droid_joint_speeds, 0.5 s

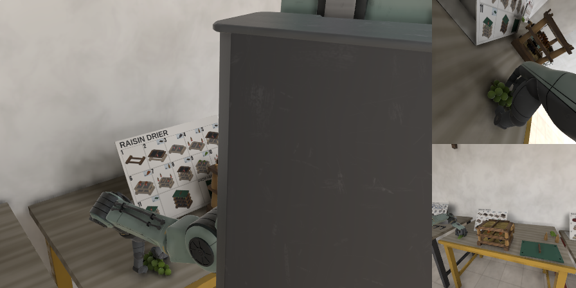R joints -81 34 50 -35 -94 91, 283 543 8, -6 -15 -99, 98 -20 -3, 36, tips 20 19 136, 20 94 137, 8 52 90, -13 48 79. Torso joints 679. Base. Camera -414 -35 782, 80 44 -41, 49 -87 1

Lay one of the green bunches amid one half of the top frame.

[0.00, 0.01, -0.03, 0.00, 0.02, 0.01, 0.76, 0.004, 0.010, -0.014, 0.004, -0.010, -0.015, 0.000, 0.000, 0.000, 0.000, 0.000, 0.000, 0.000, 0.000, 0.000, 0.000]
